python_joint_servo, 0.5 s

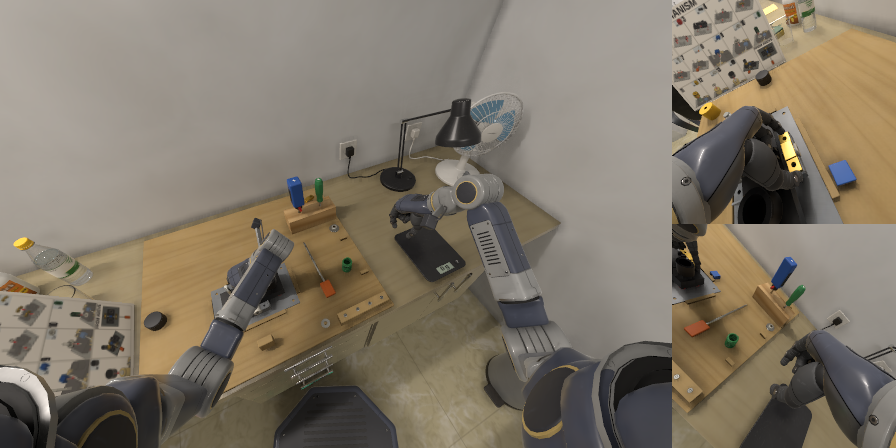R joints 47 42 -51 93 52 -84 -23, 524 -201 234, -1 1 -100, 76 65 0, 19, tips 15 23 125, 15 71 126, 6 43 74, -10 40 66, -21 39 59. L joints 12 24 -35 69 -24 -105 134, 480 267 60, 24 11 -97, 41 -91 0, 43, tips 16 -7 124, 15 -84 125, 6 -45 62, -10 -42 56, -22 -41 51. Torso joints 671. Base. Head -2 50. Camera 111 -3 758, 64 -2 -77, -3 -100 0
right.servo_j([0.824, 0.730, -0.890, 1.626, 0.906, -1.465, -0.402])
right.gripper.move(0.019)
right.move_thumb(0.015, 0.023, 0.125)
right.move_index(0.015, 0.071, 0.126)
right.move_middle(0.006, 0.043, 0.074)
right.move_ring(-0.010, 0.040, 0.066)
right.move_little(-0.021, 0.039, 0.059)
left.servo_j([0.212, 0.414, -0.608, 1.212, -0.411, -1.833, 2.346])
left.gripper.move(0.043)
left.move_thumb(0.016, -0.007, 0.124)
left.move_index(0.015, -0.084, 0.125)
left.move_middle(0.006, -0.045, 0.062)
left.move_ring(-0.010, -0.042, 0.056)
left.move_little(-0.022, -0.041, 0.051)
torso.move(0.671)
base.move(0.000, 0.000, 0.000)
head.move(-0.033, 0.871)

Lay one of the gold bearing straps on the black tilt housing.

left.servo_j([0.211, 0.413, -0.607, 1.208, -0.411, -1.830, 2.348])
left.gripper.move(0.047)
left.move_thumb(0.016, -0.004, 0.124)
left.move_index(0.015, -0.088, 0.125)
left.move_ring(-0.010, -0.041, 0.056)
left.move_little(-0.021, -0.041, 0.052)
head.move(-0.032, 0.871)
